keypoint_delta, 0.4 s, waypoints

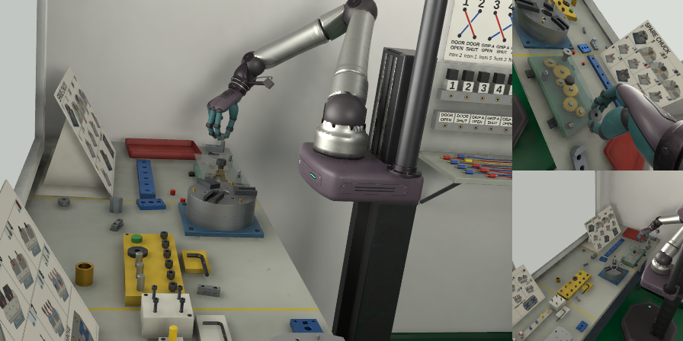R -44 508 1955, 0 100 1, -72 1 -69, 21, tips 16 29 124, 24 65 125, 6 66 125, -10 43 56, -22 41 51. Base. Camera 631, 3 30 95, 99 -11 0

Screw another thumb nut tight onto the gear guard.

R535515501487500490511499507t501516495i498492498m500492497r500499500l501499501 B499500500
